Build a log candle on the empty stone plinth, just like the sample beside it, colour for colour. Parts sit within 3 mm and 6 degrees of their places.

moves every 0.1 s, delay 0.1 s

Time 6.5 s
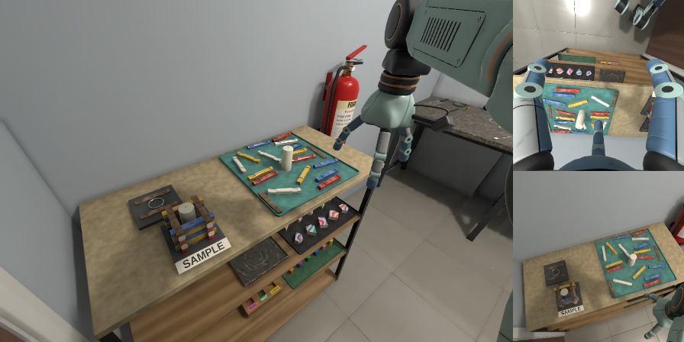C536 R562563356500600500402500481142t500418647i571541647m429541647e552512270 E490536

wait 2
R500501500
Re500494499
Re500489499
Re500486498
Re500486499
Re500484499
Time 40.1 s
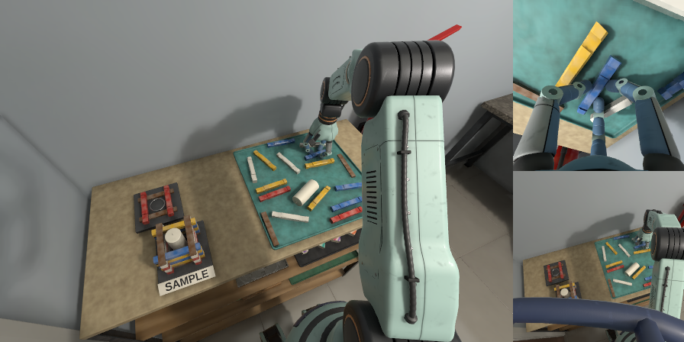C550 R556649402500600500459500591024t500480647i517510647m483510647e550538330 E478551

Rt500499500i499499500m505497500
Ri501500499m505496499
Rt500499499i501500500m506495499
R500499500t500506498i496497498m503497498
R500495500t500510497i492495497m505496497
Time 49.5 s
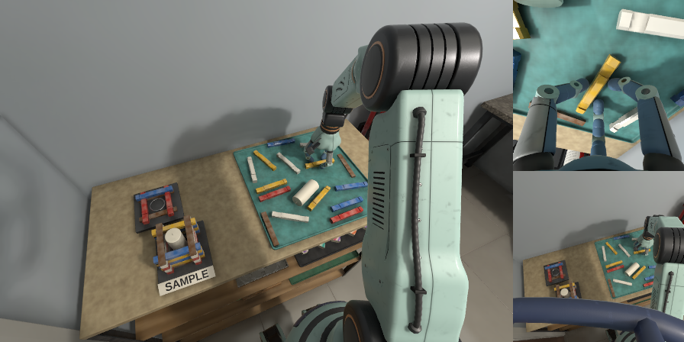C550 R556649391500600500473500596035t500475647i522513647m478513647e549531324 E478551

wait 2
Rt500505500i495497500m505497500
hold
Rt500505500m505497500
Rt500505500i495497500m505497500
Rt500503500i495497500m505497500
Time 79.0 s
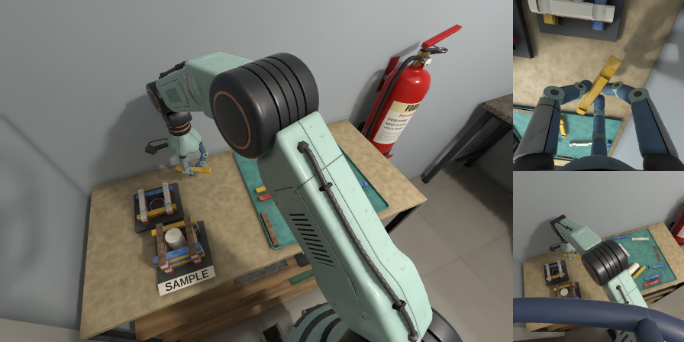C550 R444633366503600495496505600016t500481647i511508645m489508645e499538311 E478551

R453503481498483501500
R454504481498483501500
R460505482499485501500
R466507484499487501500
R478509490499491501500
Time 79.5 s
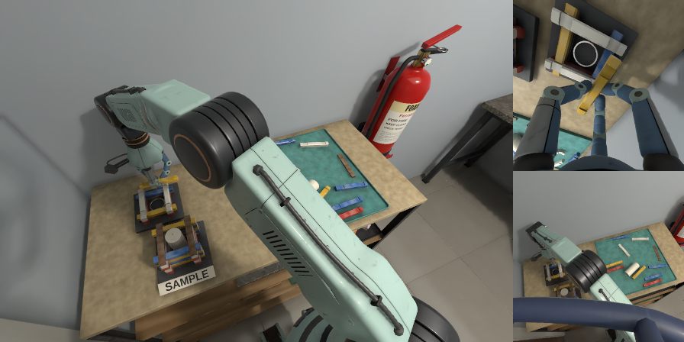C550 R421635356504600494467507594015t500481647i511509644m490509645e486550309 E478551

R489510496
R497506500500499501500
hold
Ri498496499m501496499
hold
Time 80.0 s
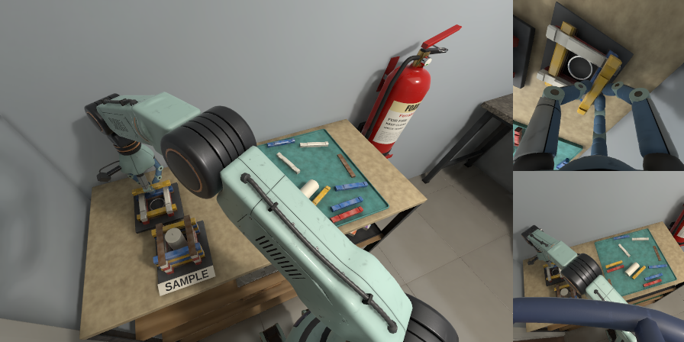C550 R419638355503600493463507593015t500481647i511509644m490509645e484553309 E478551

hold
R500501499500501499500
R500502498500502499500
R500505498500502499500
R500506499
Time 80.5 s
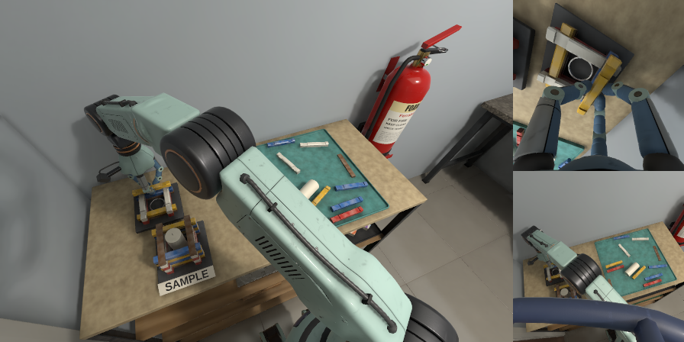C550 R419639355504600493466508594015t500481647i511508645m490509645e484553309 E478551

R500506500
R500505500
R500503500
hold
hold
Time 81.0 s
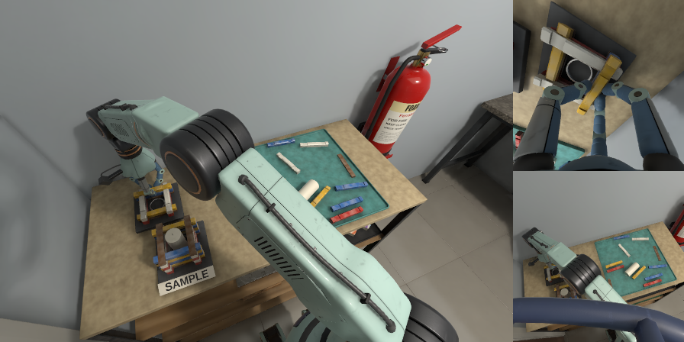C550 R419641355504600493466508594016t500480648i511509645m489509645e483554309 E478551

R500501500t500505498i499497499m501496499
Rt500502500i500499500m500499500
Rt500499500i501501500m499501500
R500500500t500497500i503502500m497502500
R500498500t500495499i505502500m495502500
R500494500
R502489500t500499500i504501501m496502501
R507485500i504501501m496501501
R520484499t500501500i504501501m496500501
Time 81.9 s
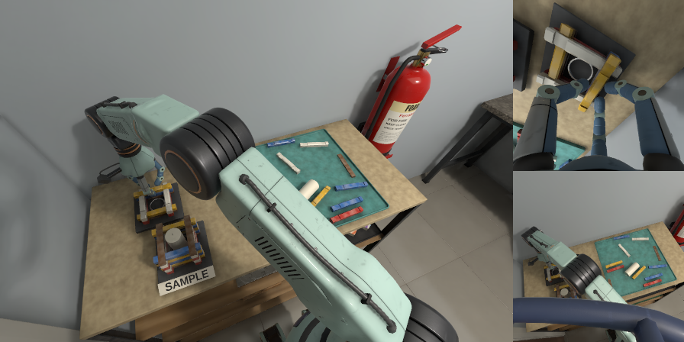C550 R419638355504600493466508594026t500476647i516511645m484512645e485551308 E478551

R534487497
R546490497501500500500i502500501m498500501
R554494498
R555496498i501500501
R554498498500500500500m499500500
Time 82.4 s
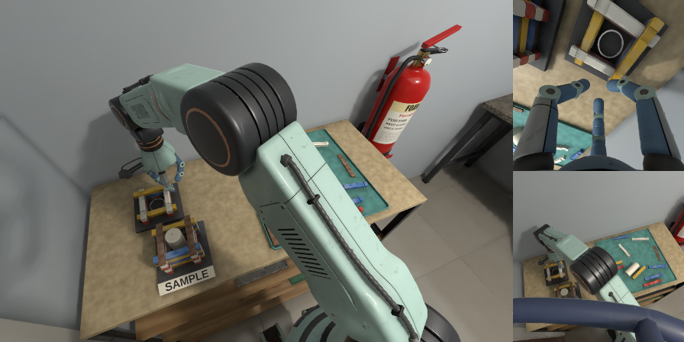C550 R442632354503600495466506594030t500476647i520512646m481512647e501531305 E478551

R554498498
R554499497501500500500
R554500496
R555501496
R556501497
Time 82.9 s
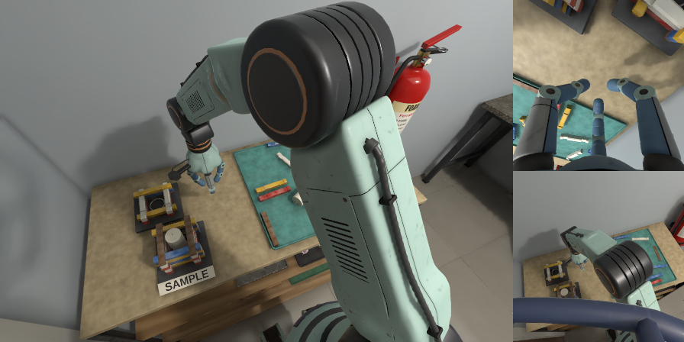C550 R472632352502600496466504594031t500476647i520512647m480512647e518518300 E478551

R556500497500499500500
R557499497501499500500
R558498497
R556499498
R554500499501500499500
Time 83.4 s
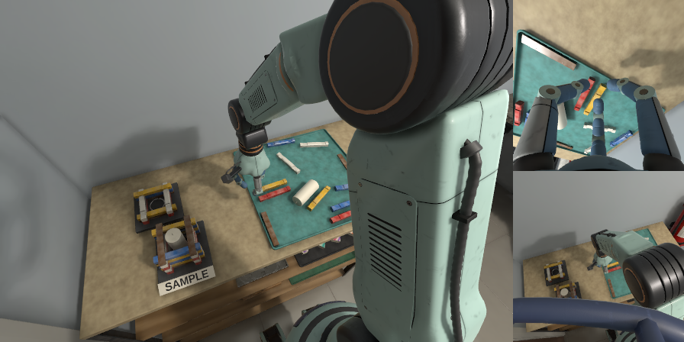C550 R506632351501600497465503593031t500476647i520512647m480512647e532511294 E478551

R555501498
R556502497
R555502497500500500500
R555501498501500500500
R554501498
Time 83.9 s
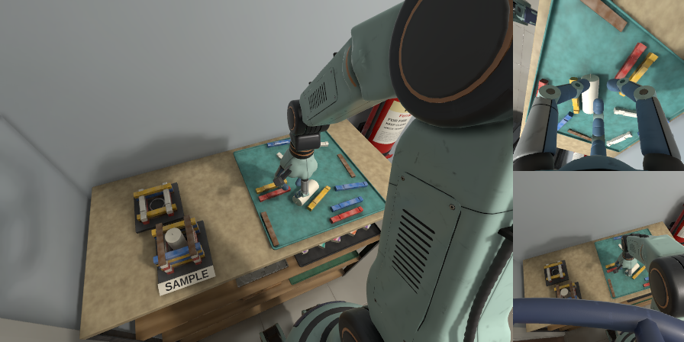C550 R533632350500600498465502594031t500476647i520512647m480512647e542508290 E478551

R554502499
R554505499
R553509499501500499500
R547516500
R538521501
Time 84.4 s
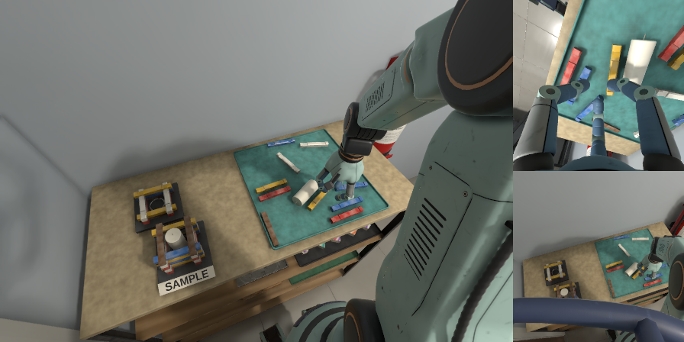C550 R562636349500600500465500594031t500476647i520512647m480512647e550509293 E478551

R522521502
R509517501
R502510500
hold
hold
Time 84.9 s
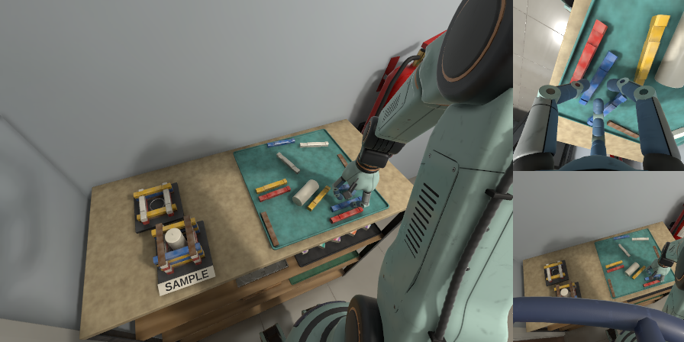C550 R571644349501600500465500594031t500476647i520512647m480512647e553512299 E478551

hold
R499502501501500500500t500499500i502501500m498501500
R498504501
R499506500t500499500m499501500
R500507500
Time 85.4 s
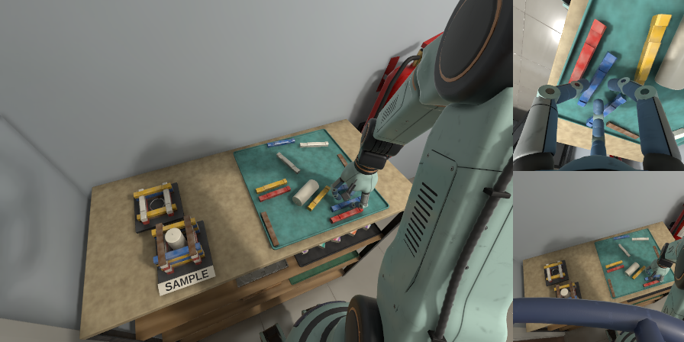C550 R570645349501600501465500594034t500476647i522513647m478512647e553513300 E478551

R500506500
R499504500
R499502501
R499502503
R498504504
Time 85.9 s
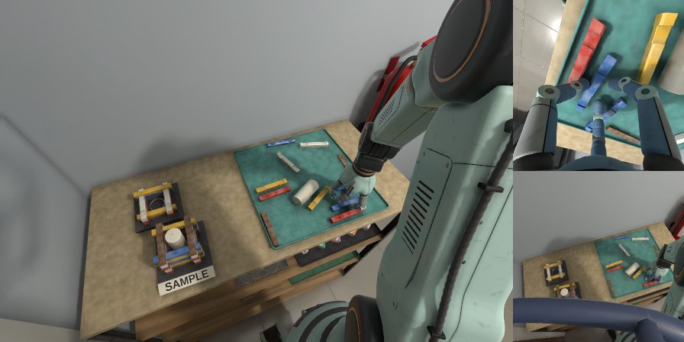C550 R570648350501600501465500594034t500475647i522513647m478513647e554514302 E478551

R498504504
R499503504
R499502504
hold
hold
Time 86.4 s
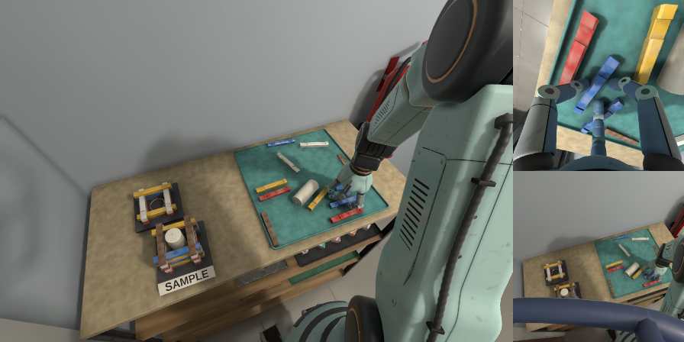C550 R569649352501600501465500594034t500475647i522513647m478513647e554515304 E478551

hold
Rt500506500i495497500m504497500
hold
Rt500506500i495497500m504497500
Rt500506500i495497500m505497500
Rt500501500i495497500m505497500
Rt500500499i494496499m500500499
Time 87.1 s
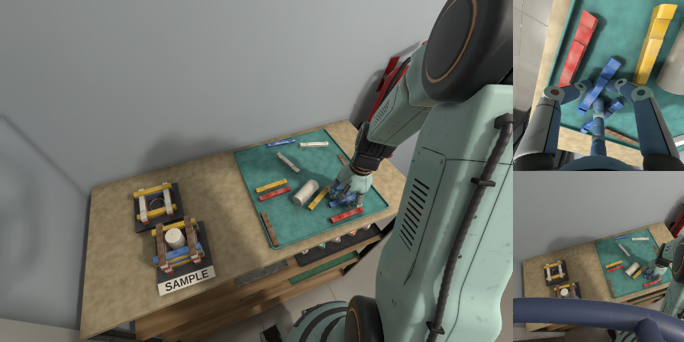C550 R569649352501600501465500594023t500481648i517510648m483510647e554515304 E478551

R500499500i494495499m499500499
R500496500i494495499
R499487500t500505498i497497498m504497499
R498477500t500509497i495496496m508495497
R493467499m508495497
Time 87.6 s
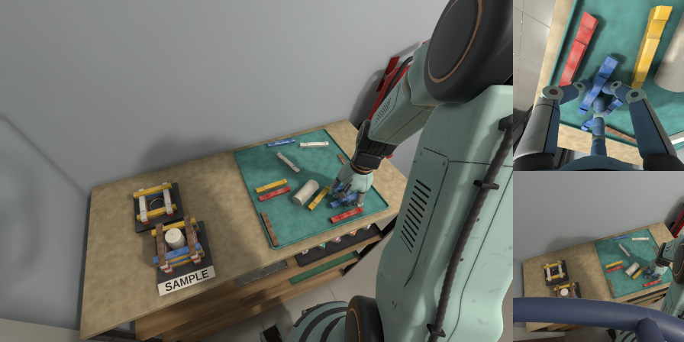C550 R569645351501600501465500594019t500480647i511508647m484510646e552512300 E478551

R486461498i496495497m505496498
R477460498499500500500t500507497i497494497m502496498
R467467497i497493497m501496499
R458476497499500500500
R452485496
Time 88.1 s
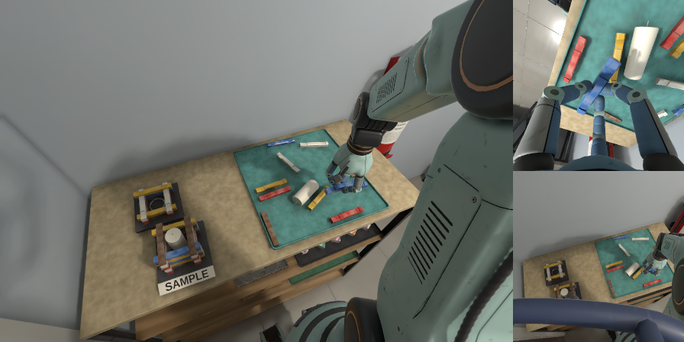C550 R557626350501600500465500594016t500481647i510508646m488509645e546506285 E478551

R449491496499500500500i498493498m501496499
R448497495
R446500495498500501500
R447500495
R447500495
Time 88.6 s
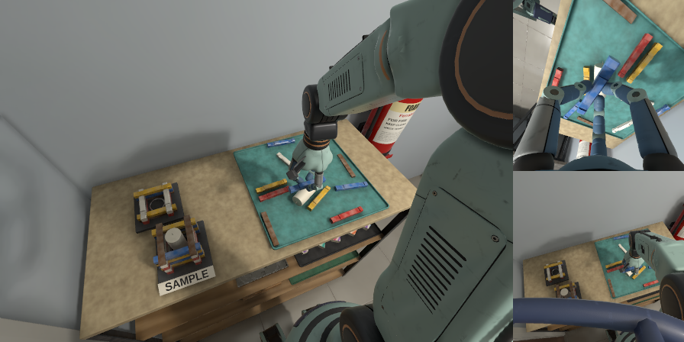C550 R528622347502600498465502593016t500480647i510508646m488508645e540505282 E478551

R446500495499500501500i499493498m500495499
R446500495
R447500495
R448500495499500501500
R446501495
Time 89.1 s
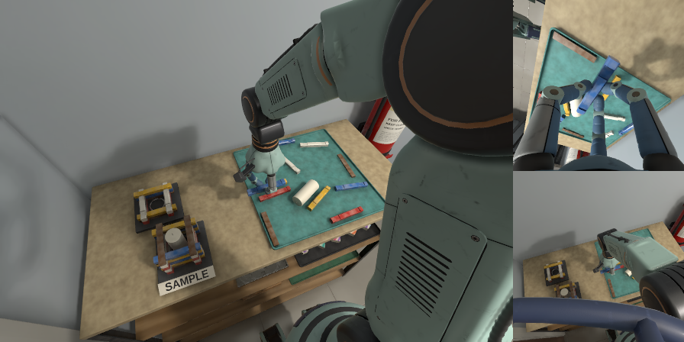C550 R497622344503600497465503593016t500480647i511507646m488508645e532508286 E478551

R446501496
R446502496499500500500
R446502495
R446502495499499501500
R447501496
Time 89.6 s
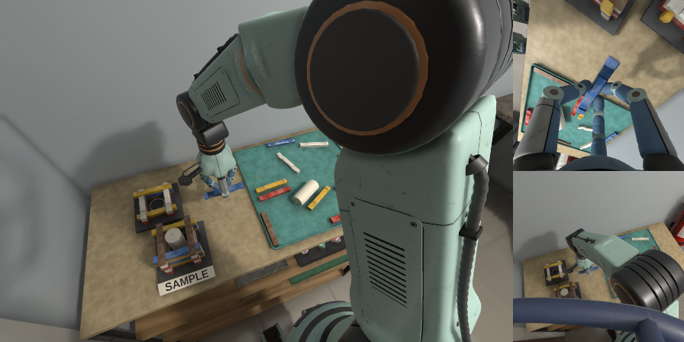C550 R471622341504600496464505593016t500480647i511507646m488508645e519514292 E478551

R447501496499500501500
R447502496
R447504497499500500500
R448509497
R451516496
